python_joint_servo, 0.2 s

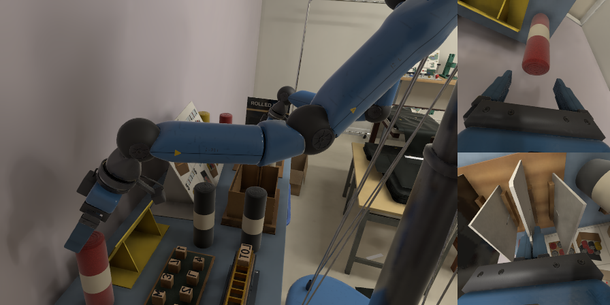R joints 11 -7 102 5 -75 -16, 463 -268 111, 35 3 -94, -7 100 0, 6. L joints 30 34 61 7 -64 -13, 670 535 221, 50 17 -85, -32 95 0, 86. Torso joints 832. Camera 291 915 626, 23 -87 -44, -96 -28 6
right.servo_j([0.189, -0.127, 1.779, 0.095, -1.309, -0.271])
right.gripper.move(0.006)
left.servo_j([0.532, 0.598, 1.069, 0.116, -1.119, -0.223])
left.gripper.move(0.086)
torso.move(0.832)

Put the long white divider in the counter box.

right.servo_j([0.188, -0.126, 1.850, 0.094, -1.385, -0.268])
right.gripper.move(0.000)
